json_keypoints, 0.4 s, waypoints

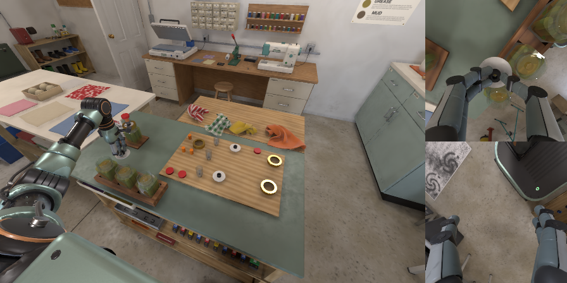R 51 -300 639, -18 -4 -98, 61 78 -15, 126, tips 0 -75 146, 12 74 147, -12 74 147. L 462 613 1025, 0 0 -100, -84 -55 0, 12, tips 0 15 144, 12 -14 146, -12 -14 146. Base. Camera 128 32 1588, 67 26 -69, 37 -93 0
{"right": {"points": [72.7, -294.8, 757.4, 6.8, -356.9, 650.1, 95.8, -243.1, 628.9], "thumb": [0.0, -74.9, 145.6], "index": [11.5, 73.7, 146.7], "middle": [-11.5, 73.7, 146.7]}, "left": {"points": [462.3, 613.4, 1145.4, 448.9, 604.3, 1025.5, 475.5, 621.6, 1025.4], "thumb": [0.0, 15.0, 144.4], "index": [11.5, -13.9, 145.8], "middle": [-11.5, -13.7, 145.5]}, "base": [0.0, 0.0, 0.000]}

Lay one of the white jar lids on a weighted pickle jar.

{"right": {"points": [72.4, -294.8, 757.5, 6.5, -356.9, 650.1, 95.6, -243.0, 629.0], "index": [11.5, 73.6, 146.8], "middle": [-11.5, 73.6, 146.8]}, "left": {"points": [394.0, 702.1, 1154.0, 385.3, 696.0, 1034.0, 402.1, 706.9, 1033.9], "thumb": [0.0, 3.0, 139.4], "index": [11.5, -4.7, 142.6], "middle": [-11.5, -3.0, 141.6]}, "base": [-0.1, -0.2, 0.000]}
